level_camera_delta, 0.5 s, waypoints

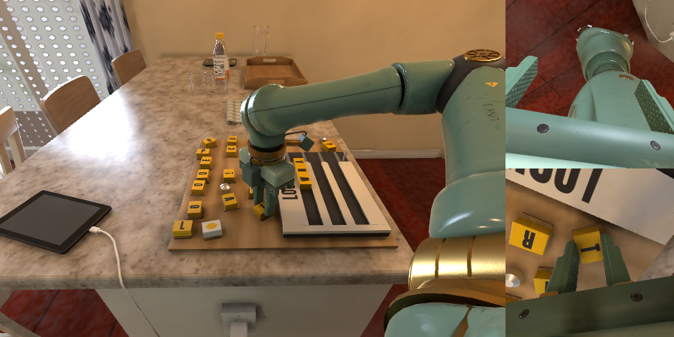R 24 370 379, 0 100 0, 60 0 -80, 26. L -295 90 -60, 0 100 0, 71 0 71, 110. Base. Head -45 36. Camera 405, 0 59 81, 100 0 0

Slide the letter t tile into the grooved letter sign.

R501487501500502500474 L500501500500500500500 B500500500 E503501
